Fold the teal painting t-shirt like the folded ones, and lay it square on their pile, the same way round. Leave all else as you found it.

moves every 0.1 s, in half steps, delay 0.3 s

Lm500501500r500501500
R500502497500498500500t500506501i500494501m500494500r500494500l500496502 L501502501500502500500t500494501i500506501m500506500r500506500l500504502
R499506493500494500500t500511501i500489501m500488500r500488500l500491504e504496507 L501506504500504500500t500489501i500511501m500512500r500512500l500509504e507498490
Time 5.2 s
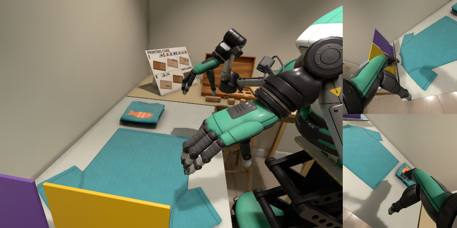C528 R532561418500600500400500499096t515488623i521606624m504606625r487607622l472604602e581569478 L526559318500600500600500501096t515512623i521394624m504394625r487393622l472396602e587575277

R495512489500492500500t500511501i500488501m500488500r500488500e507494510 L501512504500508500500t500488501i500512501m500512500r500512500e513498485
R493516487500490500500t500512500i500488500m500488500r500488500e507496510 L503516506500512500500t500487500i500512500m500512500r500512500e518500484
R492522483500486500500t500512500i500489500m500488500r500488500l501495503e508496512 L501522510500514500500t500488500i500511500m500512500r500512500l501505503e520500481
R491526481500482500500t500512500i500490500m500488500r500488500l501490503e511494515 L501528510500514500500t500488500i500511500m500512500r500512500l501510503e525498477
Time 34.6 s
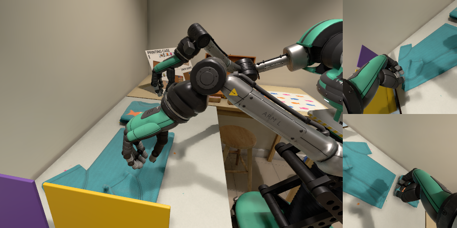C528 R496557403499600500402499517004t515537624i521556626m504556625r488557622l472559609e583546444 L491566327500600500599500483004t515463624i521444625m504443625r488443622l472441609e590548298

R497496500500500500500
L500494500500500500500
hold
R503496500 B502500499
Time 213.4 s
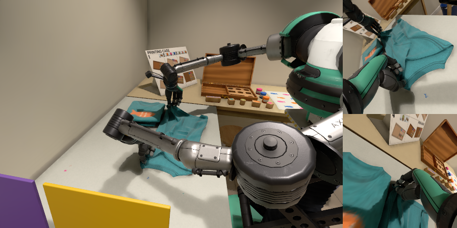C528 R504598463498600496530504595000t518547622i526556626m505551624r487548622l472550610e573534474 L485606372502600505464505407026t515474624i521433625m504433626r487432622l472430609e537544300

R507482510505490509500
R508484512508490512500
R511486509507490513500
R512490507504488516500 Lm499499501
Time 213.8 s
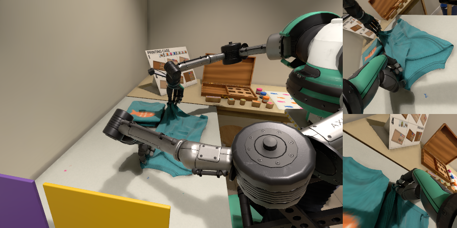C528 R505595465493600500525502597000t518547622i526556626m505551624r487548621l472550610e576532477 L485606372502600505464505407026t515474624i521433625m504433625r487432622l472430609e537544300

R514494506504486519500 Lt500504502
R518496502504486521500e540490531
R523498501502486523500
R527498502502486523500
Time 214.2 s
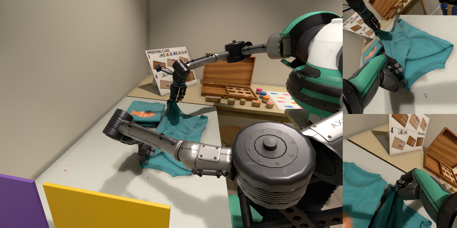C528 R507592467482598503516500599000t518547622i526556626m505551624r487548621l472550610e582531483 L485606372502600505464505407026t515474624i521433625m504433625r487432622l472430609e537544300

R531500501502486523500
R528500498501486524500 Lt500504500
R527502497501488521500
R524504497499490520500
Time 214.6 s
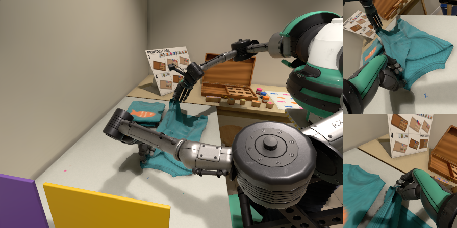C528 R512591467465594502506500600000t517547622i526556626m505551624r487548621l472550610e592529489 L485606372502600505464505407026t515473625i521432625m504433626r487432622l472430609e537544300

R521510499499490517500 Lm500499500
R518514499498492516500
R518514499500492514500 Li500500499m501499500
R517512498500494511500 Lt500505501
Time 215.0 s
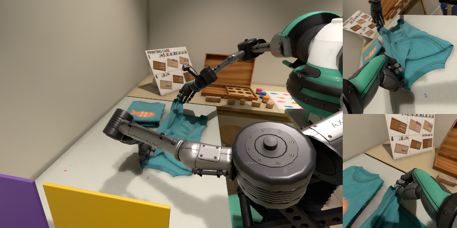C528 R517591466450587499497500600000t517547622i526556626m505551624r487548621l472550610e603529494 L485606372502600505464505407026t515474624i521432625m504433626r487432622l472430609e537544300

R514514498498496510500
R510512499498496510500
R508510500 Li500501501
R506506500500498503500
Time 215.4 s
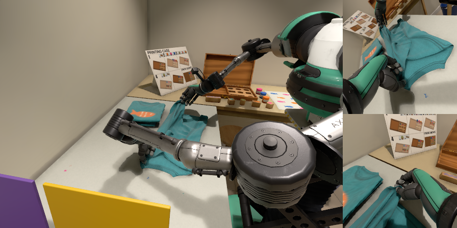C528 R521594465442581495492500600000t517548622i525555626m505550624r487548621l472550610e609529496 L485606372502600505464505407026t515474624i521432625m505432625r487432622l472430609e537544300

Lt500504501
Lm499500501
hold
hold
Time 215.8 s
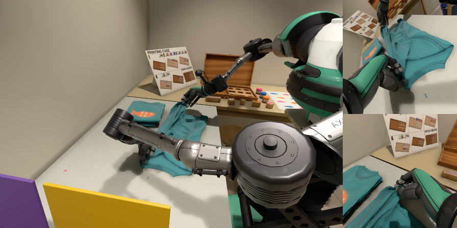C528 R522596465439579494490500599000t517548622i525555626m505550624r487548621l472550610e612529496 L485606372502600505464505407026t515474624i521433625m505432625r487432622l472430609e537544300

hold
Lt500504500
R497500500 Lm500499500
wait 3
R504502499
R511504495500500497500
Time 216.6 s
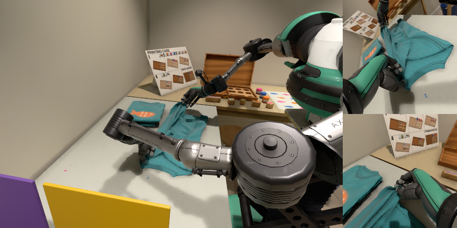C528 R522596465439579494490500599000t517548622i525555626m505550624r487548621l472550610e612529496 L485606372502600505464505407026t515474624i521433626m504433625r487432622l472430609e537544300

R516504493502500493500 Lt500503501
R517504495502500490500
R514508495500500489500
R511510495500500486500
R509510495502500484500
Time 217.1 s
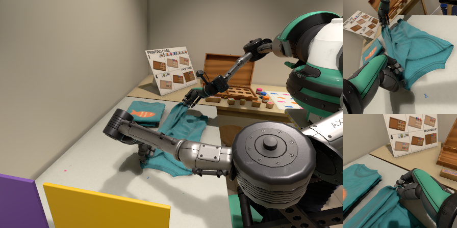C528 R524597464441580494490500599000t517548622i525555626m505550624r487548621l472550610e612529496 L485606372502600505464505407026t515474624i521433626m504433625r487432622l472430609e537544300

R506510495503500483500e480498497
R502508496502500484500
R497506497500500489500
R499504499500500494500
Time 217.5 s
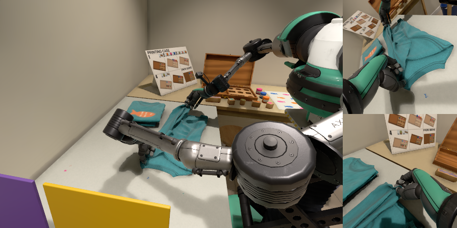C528 R528599463449586495490500599000t517548622i525555626m505550624r487548621l472550610e611530496 L485606372502600505464505407026t515474624i521433626m504433625r487432622l472430609e537544300

Lt501503501
hold
hold
hold
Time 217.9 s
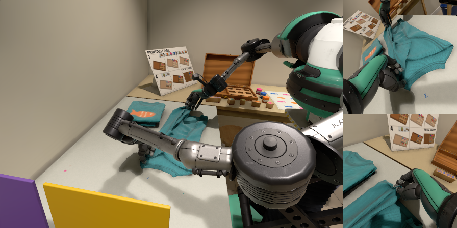C528 R528600463456590495490500599000t517548622i525555626m505550624r487548621l472550610e608529495 L485606372502600505464505407026t515474624i521433626m504433625r487432622l472430609e537544300

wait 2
Li500500499
Rt503525485
Rt501511493i495490495m500502499r499507501l499506500
Rt499488501i496506499m499512501r499518502l499517501
Rt498476503i498515500m499517501r500520501l499520500
Rt499474503i498516500m500516501r501512499l501513500
Rt499483502m500511501r501508498l501507499 Li500501501
Rt500494500i499503500l501504499 Lt500504500
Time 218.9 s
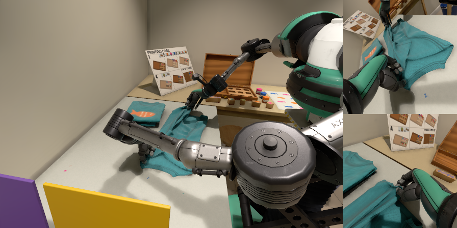C528 R528600463456590495490500599001t516542622i522559625m504557624r486560623l471562610e608529495 L485606372502600505464505407026t515473624i521433625m504432625r487432622l472430609e537544300

R499500499r500503500 Lm501500501
Rt500501500l500502500
hold
Lt500503501m500499501
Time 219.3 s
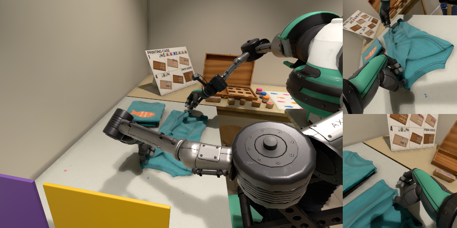C528 R528600463456590495490500599035t515521624i521572625m504571625r488571621l473573609e608529495 L485606372502600505464505407026t515474624i521433626m504433625r487432622l472430609e537544300

Li500499500
R500498500 L500506497
R499492501500502497500 L502496496m499499500
R500484503502502493500 L502484493
R503478503502502490500 L502468493t500502500
R506474503502504490500 L506460495500498500500t500498500
R507476502502506487500 L511468495
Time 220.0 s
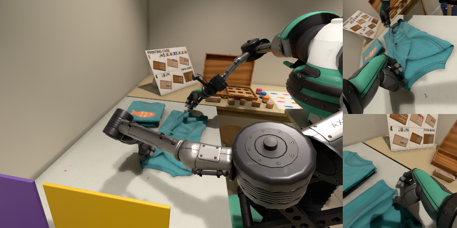C528 R528600463457590496490500600034t515522624i521571625m504572625r487572622l472574609e608529496 L485605371502600505464505407027t515475625i521433625m504433626r487432622l472430609e537544299

R508478500500506486500 L516478491
R511482498501506483500 L523484487
R516486493501506483500 L533486486500498500500
R520486489501508483500 L544488483500496500500
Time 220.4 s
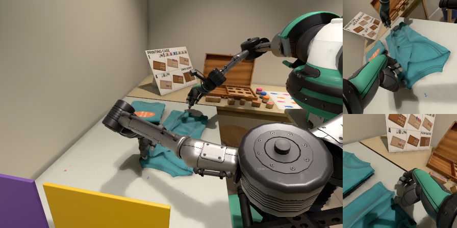C528 R529595463464593498493500600034t515522624i521571625m504572625r487572622l472574609e607528496 L486599370502600505465505407028t515475625i521433625m504432626r487432622l472430609e538541295

R526488487502508482500 L552488479e526490446
R527492485501508483500 L559492475501498499500
R526494484499508484500 L560494477501496499500
R526496484499508484500 L559498481
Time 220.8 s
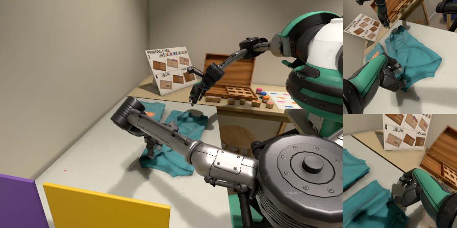C528 R533591462476597500498500600034t515522624i521571625m504572625r487572622l472574609e604527495 L493595367501600505466505406027t515474625i521433625m504432626r487432622l472430609e541541287

R523498484500508486500 L553498483499498499500
R519500485500506489500 L543500484499498499500
R513500491499504493500 L530500488
L516500496
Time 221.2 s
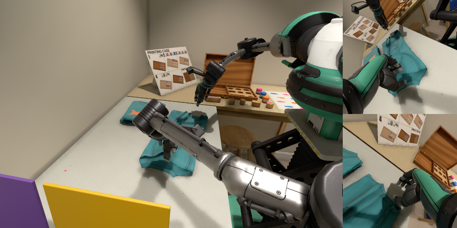C528 R539590459487599501504500600034t515522624i521571625m504572625r487572622l472574609e601528494 L506594362501600505468505405027t515474625i521433625m504432626r487432622l472430609e548539275

R501500499
L500500500
hold
R501498499t500501500i500499500m500499500r500499500l500499500
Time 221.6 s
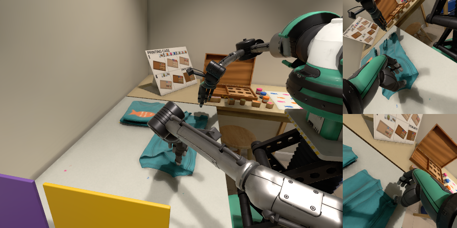C528 R543590457493600501508500600034t515522624i521571625m504572625r487572622l472574609e600529493 L513594359501600505469505405027t515474625i521433625m504432626r487432622l472430609e552538270

R503500494501502499500 L503500503500504500500
R502502490500506497500e483498494 L505500506500508500500
R499506484499510496500e475496491 L508500506500510500500
R501506480499512496500e472498488 L510502507500512500500
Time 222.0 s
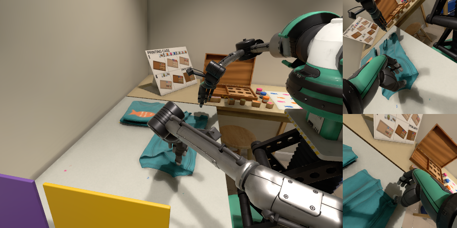C528 R543590457493600501507500600034t515522624i521571625m504572625r487572622l472574609e599529493 L513594359502600504469505405027t515474625i521433625m504432626r487432622l472430609e552538270

R504510477499512496500e471498486 L508506509501514499500
R503514480500512494500e471496486 L511508509501516499500
R502516482500510494500e474500486 L510512507500514500500
R502516482500508497500e479506487 L508514506500512500500
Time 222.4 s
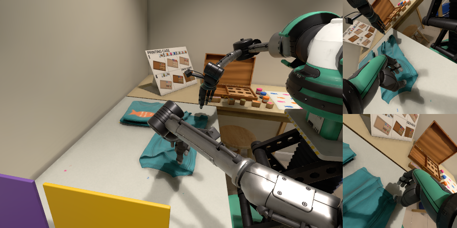C528 R543591453496600501514500599032t515523624i521570625m504571625r487571622l473573609e595529491 L514594361502600504462505407027t515474625i521433625m504432626r487432622l472430609e551539272

R502522487499508499500 L507516504500510500500
R502524490499506499500 L506516503500506500500
R500524494 L503518500500504500500
R500522497 L500518500
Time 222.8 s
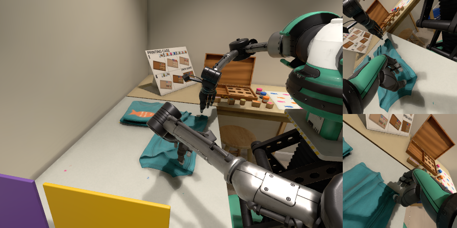C528 R544594449499600501522499598032t515523624i521570625m504571625r487571622l473573609e589529488 L516597362503600505453506412027t515474625i521433625m504432626r487432622l472430609e550541274

R500524500 L500518500
R500524503 L501518499
R501520501 L500516500
R501514499 L500512500
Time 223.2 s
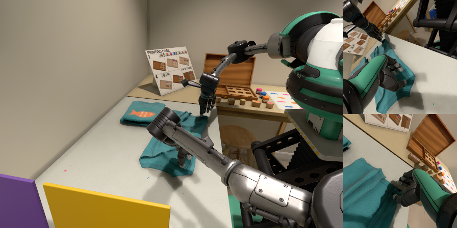C528 R544600448500600501524499597032t515523624i521570625m504571625r487571622l473573609e588532486 L517601363503600505450506414027t515474625i521433625m504432626r487432622l472430609e549542276

hold
hold
hold
hold
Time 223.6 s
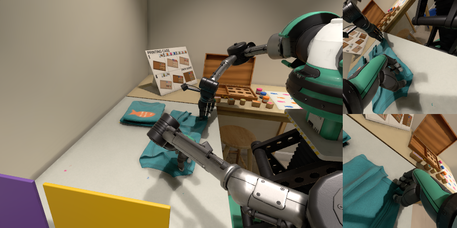C528 R544604448500600501524500597032t515523624i521570625m504571625r487571622l473573609e588533486 L517604363503600505450506414027t515474625i521433625m504432626r487432622l472430609e550543276

hold
hold
L500500500
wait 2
R500498500499500499500t500504500i500496500m500496500r500496500l500496500 Lt500495500i500504500m500505500r500505500l500504500
Rt500505500i500495500m500495500r500495500l500495500 L501502501499498501500t500493500i500505500m500506500r500506500l500505500
Rt500505500i500495500m500495500r500495500l500495500 Li500506500m500506500l500505500
Rt500505500i500495500m500495500r500495500l500495500 L500502500t501486496i500507498m501504498r500506500l500507500
Rt500506498i500497499m500498499r500494500l500494500 Lt502476491i499513496m501507497r500507500l500507500
